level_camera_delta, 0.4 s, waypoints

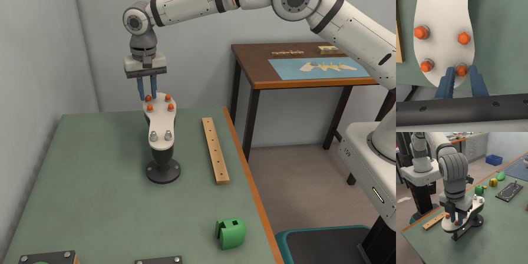R -138 466 779, 1 100 1, -94 1 -33, 24. Camera 1404, 1 61 79, 100 -2 0

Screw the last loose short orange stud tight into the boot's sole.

R499500500500389500499
